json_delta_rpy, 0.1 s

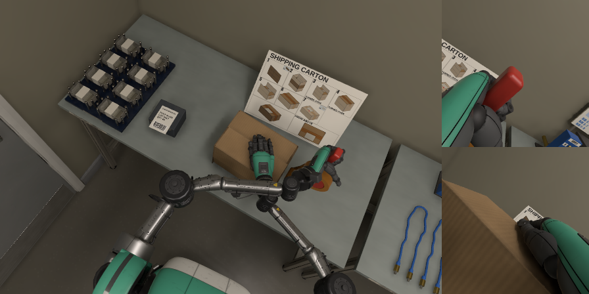R 641 45 978, 57 28 -77, 68 36 64, 2, tips 36 98 90, 17 113 121, 3 116 124, -10 111 120, -34 105 101. L 658 -230 1197, 43 -89 -18, -90 -40 -14, 43, tips -27 21 105, 21 -39 66, 4 -36 67, -8 -30 64, -27 -61 112. Base. Camera 96 20 2122, 41 12 -91, 44 -90 8

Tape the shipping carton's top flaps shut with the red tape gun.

{"right": {"grip": 0.00}, "left": {"position": {"x": 0.2, "y": 0.7, "z": -0.1}, "grip": 0.46}}
